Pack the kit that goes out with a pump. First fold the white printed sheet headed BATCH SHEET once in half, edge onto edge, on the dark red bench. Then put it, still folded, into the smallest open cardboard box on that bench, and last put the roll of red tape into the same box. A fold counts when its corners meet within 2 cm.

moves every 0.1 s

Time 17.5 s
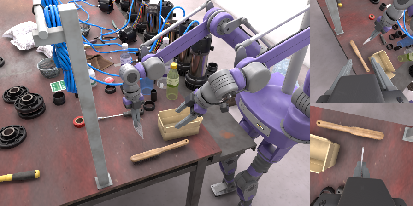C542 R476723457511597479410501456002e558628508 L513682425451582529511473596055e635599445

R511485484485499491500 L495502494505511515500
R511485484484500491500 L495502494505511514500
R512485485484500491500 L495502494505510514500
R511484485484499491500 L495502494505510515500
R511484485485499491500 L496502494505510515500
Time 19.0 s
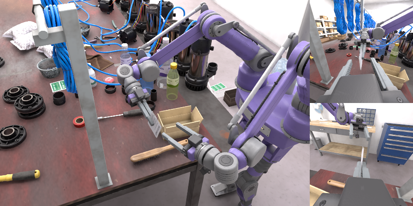C542 R493695432548532418413502450002e552633512 L506685415441514580579490560055e605618417

R510482486484500491500 L499502493505510515500
R510482487485499491500 L497501499504507511500
R510482488485499492500 L493500510502504505500
R508485491488499493500 L489500518
R503493497494500496500 L487500521
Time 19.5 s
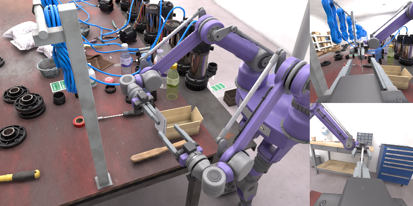C542 R498686425551502414414501449002e551636509 L503685417450500586586500550055e598626413

L488500520
L490500517
L493500511
hold
hold
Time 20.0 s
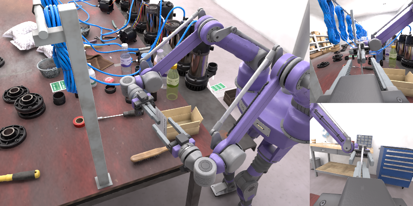C542 R498686425551500414414501449002e550637509 L499685424449500586586500551055e596626416

hold
R501499499500500501500 L501500499500499500460
R502498499 L502500498500499500460
L502500499500500500460
L501500500500500500460
